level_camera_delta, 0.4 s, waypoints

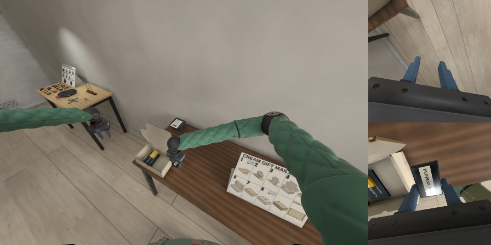R -51 766 439, 0 100 -1, 84 0 -54, 49. L -568 676 597, 0 100 0, -94 0 -34, 39. Base. Head 0 41. Camera 907, 0 67 74, 100 0 0

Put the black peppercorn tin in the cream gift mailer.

R400519564501492500495 L500500500 B500500500
